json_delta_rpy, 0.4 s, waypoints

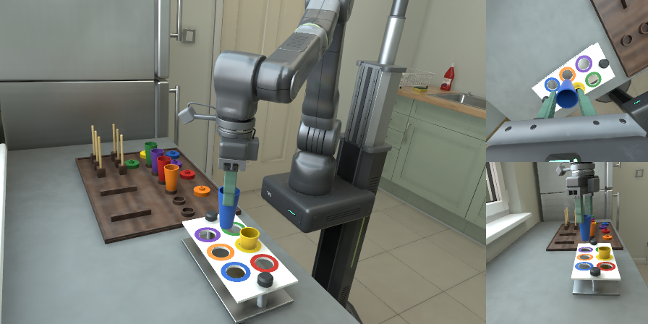R 527 271 199, 0 -1 -100, -50 -87 1, 40. Base. Camera 836 800 523, -49 -78 -39, -86 50 9

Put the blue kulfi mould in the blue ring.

{"arm": {"position": {"x": 4.0, "y": 58.3, "z": -13.0}, "rotation": {"roll": 0.3, "pitch": -0.2, "yaw": 1.4}, "grip": 0.27}, "base": {"forward": 0.1, "left": -0.1, "turn_left": 0.0}}
